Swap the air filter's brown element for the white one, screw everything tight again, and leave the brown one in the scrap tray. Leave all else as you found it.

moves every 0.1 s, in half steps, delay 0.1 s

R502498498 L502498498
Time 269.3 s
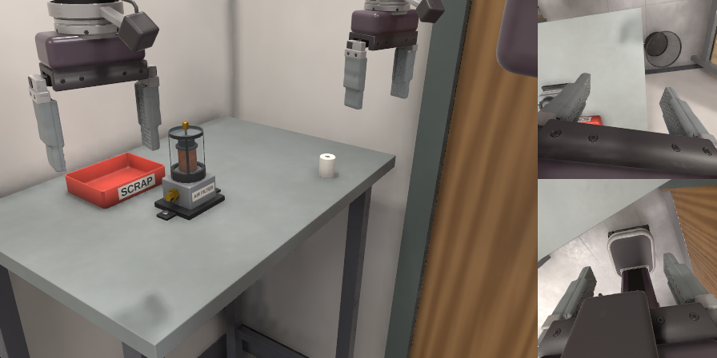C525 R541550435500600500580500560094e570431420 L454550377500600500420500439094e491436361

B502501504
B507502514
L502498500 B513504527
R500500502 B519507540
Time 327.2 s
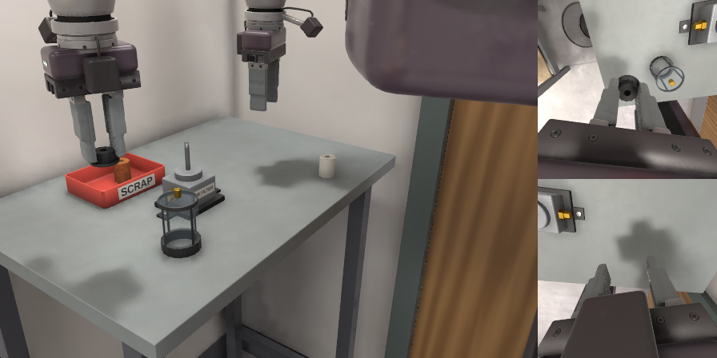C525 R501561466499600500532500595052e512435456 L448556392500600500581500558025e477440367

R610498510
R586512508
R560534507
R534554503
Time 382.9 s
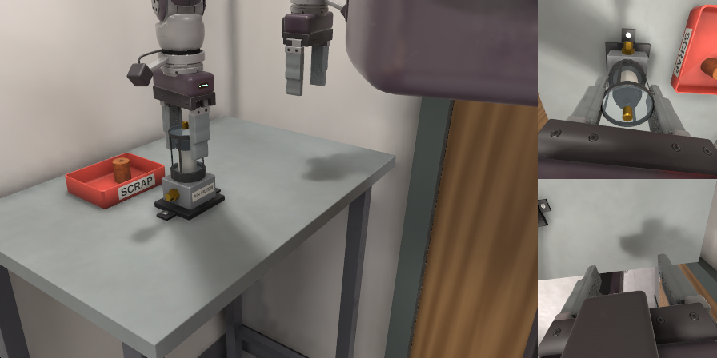C525 R517555473500600500554500584079e525429460 L466573438499600501434499575054e492470391

L501496496498604498500
L501496496498574500500
L501496496498542500500
L501496496498526500500
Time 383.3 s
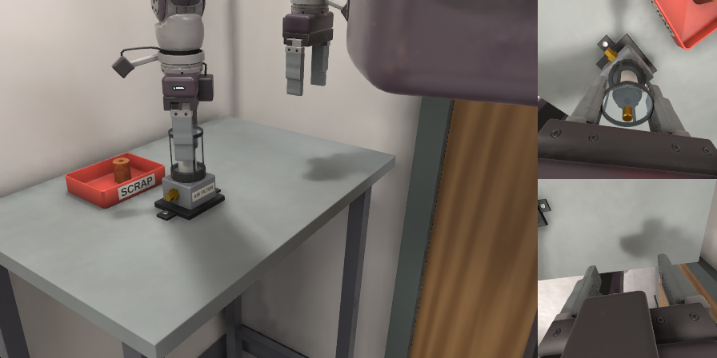C525 R517555473500600500554500584079e525429460 L466573438500600501500499600054e492470391

L501496496498524500500
L501496496498526500500
L501496496498524500500
L501496496498518500500
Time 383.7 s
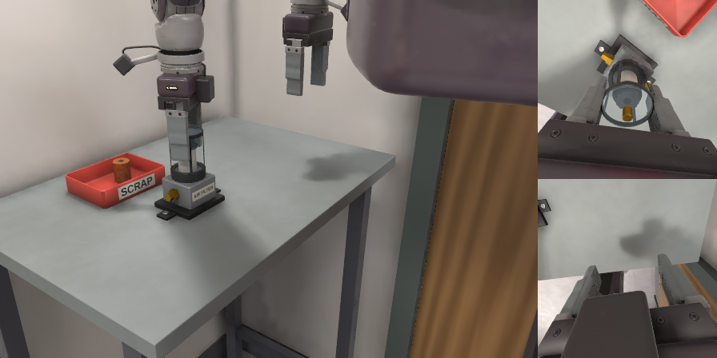C525 R517555473500600500554500584079e525429460 L466573438500600501518499598054e492470391

L501496496498512500500
L501496496498510500500
L501496496498510500500
L501496496498510500500
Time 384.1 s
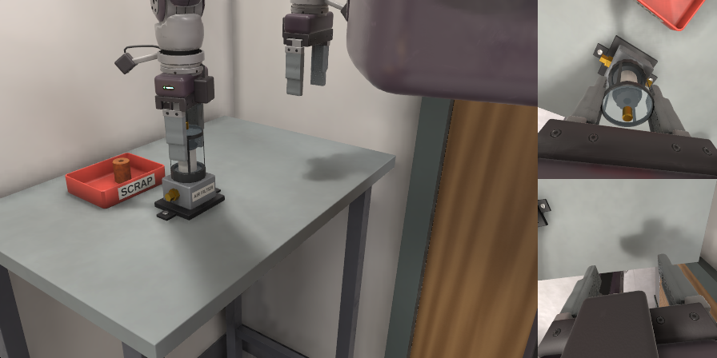C525 R517555473500600500554500584079e525429460 L466573438500600501526499596054e492470391

L500498498500500500500
hold
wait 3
L500498498500500500540
hold
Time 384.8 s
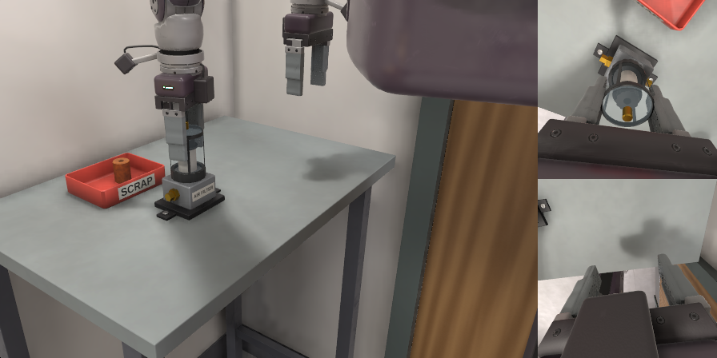C525 R517555473500600500554500584079e525429460 L466573438500600501527499596054e491470391

hold
L503498497
L503490497
L503470497
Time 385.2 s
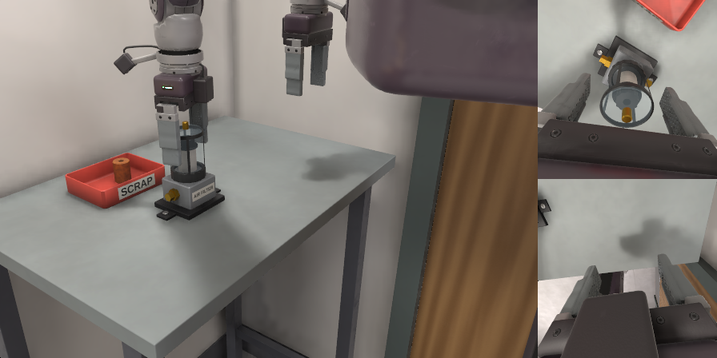C525 R517555473500600500554500584079e525429460 L466573438500600501527499596094e491470391

L503446497
L501420496
L500406492
L493406476
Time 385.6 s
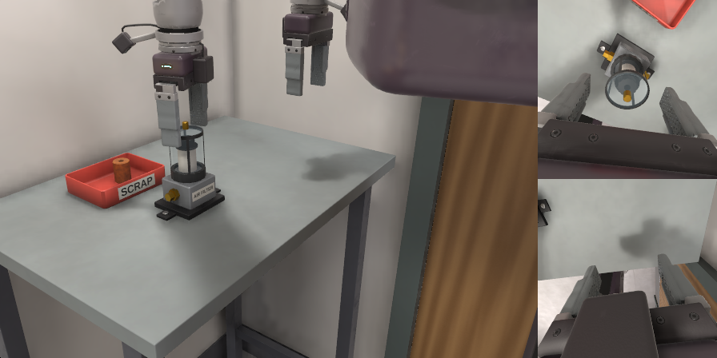C525 R517555473500600500554500584079e525429460 L466562438500600501527499596094e492461390

L485422454
L474444429
L470468414
L471480418
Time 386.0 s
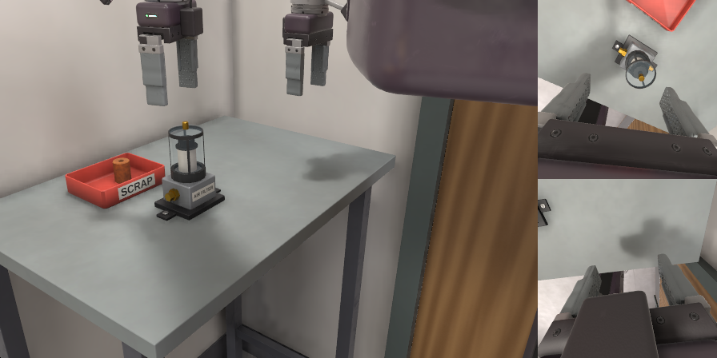C525 R517555473500600500554500584079e525429460 L463546429500600502527499596094e491444383

L476484429
L483488445
L490492461
L494496478498500502500
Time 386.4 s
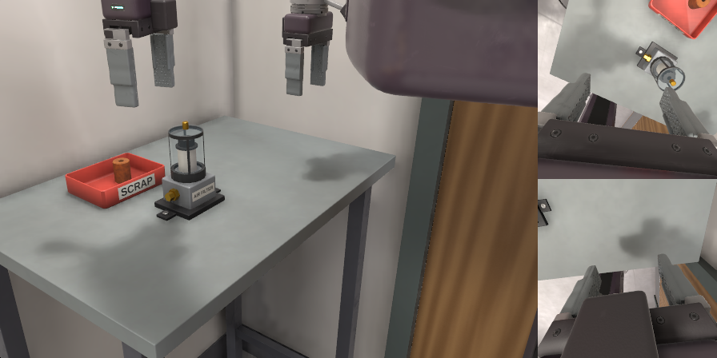C525 R517555473500600500554500584079e525429461 L457543415500600501527499596094e487436375

hold
hold
hold
hold
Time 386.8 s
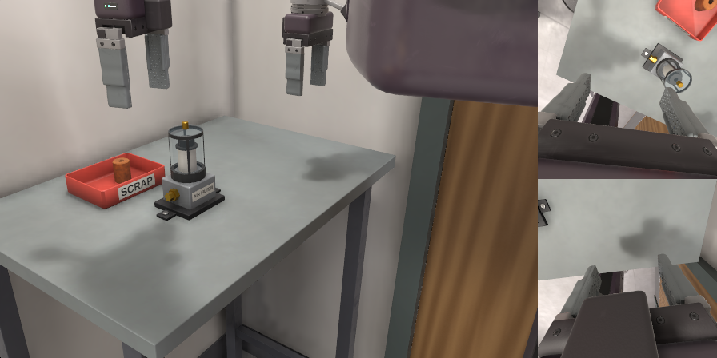C525 R517555473500600500554500584079e525429461 L457543412500600500527500596094e487435374

hold
hold
hold
hold
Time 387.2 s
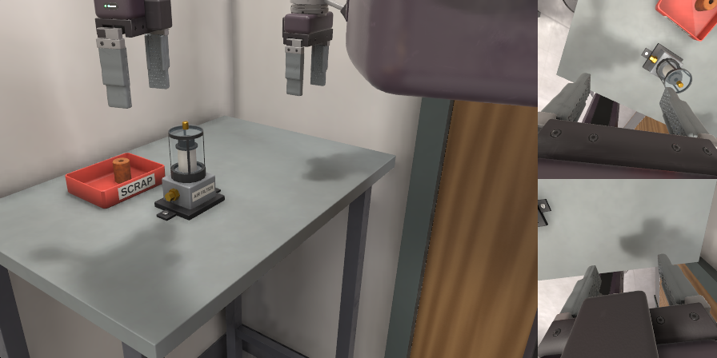C525 R517555473500600500554500584079e525429461 L457543412500600500527500596094e487435374

hold
hold
hold
hold
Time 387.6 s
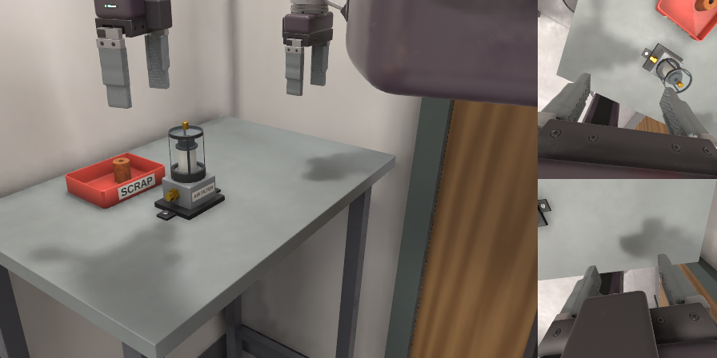C525 R517555473500600500554500584079e525429461 L457543412500600500527500596094e487435374

done
